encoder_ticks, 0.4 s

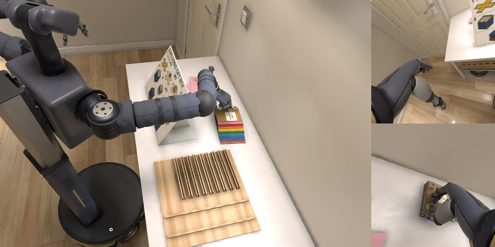R joints 92 36 -116 76 60 -77 110, 651 -327 59, 0 0 -100, 50 -87 0, 30, tips 15 23 124, 24 66 125, 6 69 125, -10 43 57, -22 41 51. L joints 61 124 -43 143 99 -57 31, 317 374 282, 0 0 -100, -100 0 0, 96, tips 15 12 123, 21 -106 124, 4 -106 125, -13 -107 122, -28 -104 102. Torso joints 670. Base. Camera -168 -729 1002, 50 38 -78, 66 -75 6
3097,2456,733,2911,2736,1176,3304,30,15,23,124,24,66,125,6,69,125,-10,43,57,-22,41,51,2740,3462,1557,3675,3176,1399,2397,96,15,12,123,21,-106,124,4,-106,125,-13,-107,122,-28,-104,102,670,0,0,2048

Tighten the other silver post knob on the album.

3097,2457,733,2913,2734,1179,3300,40,15,20,124,24,74,125,6,74,125,-10,41,64,-22,40,57,2740,3462,1558,3675,3176,1399,2397,96,15,12,123,21,-106,124,4,-106,125,-13,-107,122,-28,-104,102,670,0,0,2048
